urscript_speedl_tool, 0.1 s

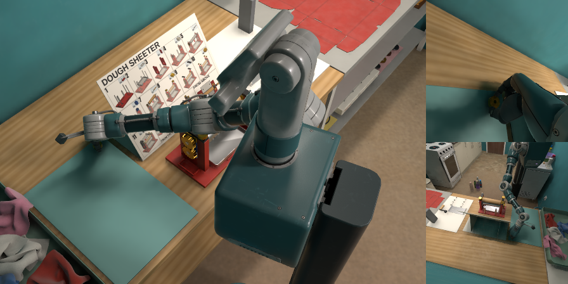R -372 1192 896, 0 100 0, -36 0 93, 14, tips 15 25 124, 16 64 125, 6 44 66, -9 40 59, -21 40 53. Base. Camera 1220, 0 80 60, 100 0 0

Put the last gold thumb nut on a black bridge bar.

speedl(in_tool([0.012, -0.014, -0.038, 0.00, 0.00, 0.00]), a=5)
rq_move(254)
set_thumb([0.000, 0.000, 0.000])
set_index([0.000, 0.000, 0.000])
set_middle([0.000, 0.000, -0.014])
set_ring([0.000, 0.000, 0.000])
set_little([-0.002, 0.005, -0.012])
set_base([0.000, 0.000, 0.00])
